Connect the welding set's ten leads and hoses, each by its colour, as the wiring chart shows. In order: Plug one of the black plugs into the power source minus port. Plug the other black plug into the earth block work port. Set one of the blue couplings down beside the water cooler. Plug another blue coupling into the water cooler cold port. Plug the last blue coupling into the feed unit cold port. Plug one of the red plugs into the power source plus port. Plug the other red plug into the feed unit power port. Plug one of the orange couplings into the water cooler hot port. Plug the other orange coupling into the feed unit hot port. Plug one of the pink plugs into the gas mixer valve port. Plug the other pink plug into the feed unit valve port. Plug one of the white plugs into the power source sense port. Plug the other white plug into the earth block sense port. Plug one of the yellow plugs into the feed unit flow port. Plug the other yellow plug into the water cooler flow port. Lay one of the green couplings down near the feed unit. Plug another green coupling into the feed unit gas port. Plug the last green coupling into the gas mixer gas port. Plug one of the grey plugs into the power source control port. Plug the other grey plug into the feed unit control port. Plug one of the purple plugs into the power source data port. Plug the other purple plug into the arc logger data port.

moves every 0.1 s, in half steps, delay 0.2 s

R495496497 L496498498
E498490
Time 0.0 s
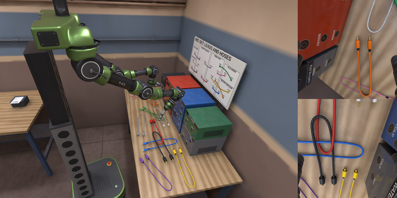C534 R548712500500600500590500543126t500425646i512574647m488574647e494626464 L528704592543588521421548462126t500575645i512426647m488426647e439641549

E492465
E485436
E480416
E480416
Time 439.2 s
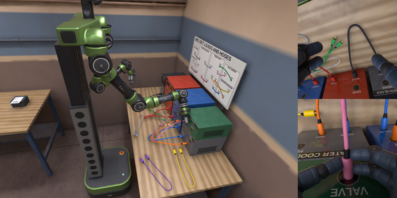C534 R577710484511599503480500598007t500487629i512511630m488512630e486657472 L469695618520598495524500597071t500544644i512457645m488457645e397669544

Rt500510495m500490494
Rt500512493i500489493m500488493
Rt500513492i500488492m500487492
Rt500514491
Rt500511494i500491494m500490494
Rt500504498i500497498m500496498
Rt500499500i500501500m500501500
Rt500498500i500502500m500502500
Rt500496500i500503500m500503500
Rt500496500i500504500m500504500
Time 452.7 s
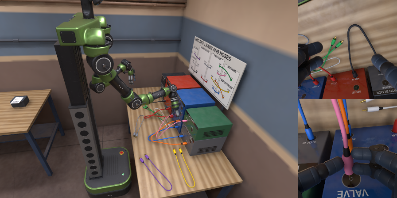C534 R567715511521598504481500598009t500487628i512513630m488513630e478659481 L469695618520598495524500597071t500544644i512457645m488457645e397669544

Rt500504498i500497498m500498500
R500500498i500496498
R502500500m500497500
R502502500500498498500m500497499
R502502500t500504498
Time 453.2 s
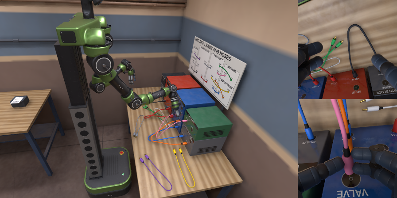C534 R567715511521598504481500598008t500488628i512513630m488513630e478659481 L469695618520598495524500597071t500544644i512457645m488457645e397669544

R502502500
R502500500
hold
R502498500
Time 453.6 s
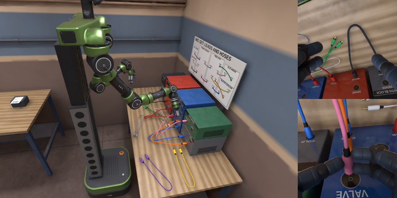C534 R568715511522598504480500598008t500488628i512513630m488513630e479659481 L469695618520598495524500597071t500544644i512457645m488457645e397669544

hold
R502498500
R502498500
R502498500
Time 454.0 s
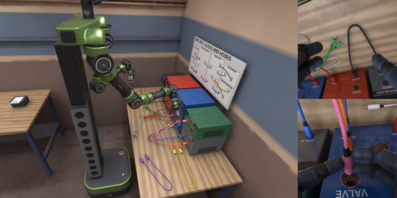C534 R569715511522598504480500598008t500488628i512513630m488513630e479658481 L469695618520598495524500597071t500544644i512457645m488457645e397669544

R502498498
R504498498
R506498500
Rt500505497i500495498m500496498
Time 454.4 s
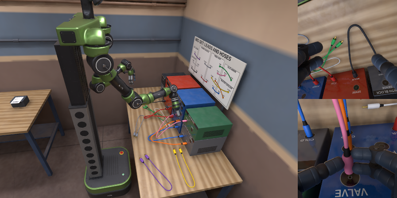C534 R569715511522598504480500598008t500488628i512513630m488513630e479658481 L469695618520598495524500597071t500544644i512457645m488457645e397669544

R508500502
R510500501t500506497i500494498m500495498
R500498498
Ri500494497
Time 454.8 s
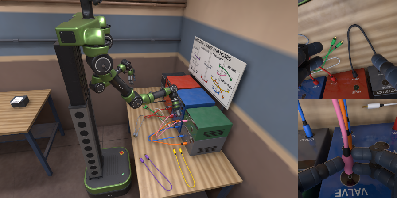C534 R570715511522598504480500598008t500488627i512513630m488513630e480657482 L468695618520598495524500597071t500544644i512457645m488457645e397669544

R496498498
hold
hold
hold
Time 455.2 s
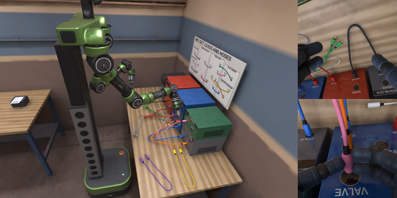C534 R570715511522597504480500598007t500488627i512513631m488513630e480658481 L469695618520598495524500597071t500544644i512457645m488457645e397669544

Rt500504498
Rt500503499i500496498m500497498
R496498498500500498500
R494498498502500496500t500502499
R492498498
